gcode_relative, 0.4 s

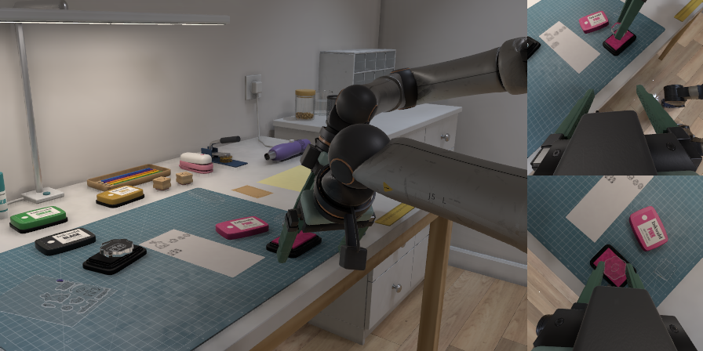R 496 -240 800, 42 -4 -91, -10 -99 -1, 39. L 506 -53 827, 5 -64 -77, -100 -8 0, 80. Camera 660 584 1129, -12 -95 -28, -99 13 0

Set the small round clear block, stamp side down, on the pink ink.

T1 G91 G1 X-0.9 Y3.7 Z-9.2 A0.0 B0.0 C0.0 S30.2
T2 G91 G1 X0.0 Y0.1 Z0.0
